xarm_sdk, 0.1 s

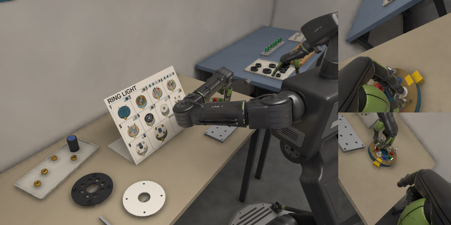R 328 -231 1040, 0 2 -100, 71 71 1, 72, tips 15 -12 123, 15 105 124, 7 44 75, -10 40 66, -21 39 60. L 451 32 919, 2 -3 -100, -67 74 -3, 6, tips 15 -36 124, 24 -56 125, 6 -58 125, -10 -42 57, -22 -42 52. Base. Camera -384 871 1614, 72 -42 -55, -52 -85 -2
right.set_servo_cartesian([328.4, -230.5, 1040.1, 179.4, -0.8, 135.0])
right.set_gripper_position(633)
right.move_thumb(15.3, -11.9, 123.0)
right.move_index(14.9, 105.4, 123.6)
right.move_middle(6.6, 43.8, 74.9)
right.move_ring(-10.3, 39.9, 66.5)
right.move_little(-21.3, 38.7, 59.5)
left.set_servo_cartesian([450.6, 31.5, 918.8, -178.2, -0.5, -138.2])
left.set_gripper_position(55)
left.move_thumb(14.7, -35.6, 124.2)
left.move_index(23.7, -55.5, 125.4)
left.move_middle(5.7, -58.1, 125.4)
left.move_ring(-9.8, -42.0, 57.2)
left.move_little(-22.0, -41.7, 52.0)
base.move(0.0, 0.0, 0.0)

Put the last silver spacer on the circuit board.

right.set_servo_cartesian([328.2, -230.4, 1040.1, 179.5, -0.8, 135.0])
right.set_gripper_position(635)
right.move_thumb(15.8, -12.1, 122.9)
right.move_index(14.7, 105.7, 124.2)
right.move_middle(6.6, 43.7, 74.8)
right.move_ring(-10.4, 39.9, 66.5)
right.move_little(-20.9, 38.7, 59.3)
left.set_servo_cartesian([450.5, 31.6, 915.8, -178.2, -0.5, -138.2])
left.set_gripper_position(0)
left.move_thumb(14.6, -42.2, 122.7)
left.move_index(23.0, -52.4, 124.4)
left.move_middle(6.3, -54.8, 124.2)
left.move_ring(-9.9, -41.8, 57.4)
left.move_little(-21.4, -40.8, 52.7)
base.move(0.0, -0.2, 0.0)
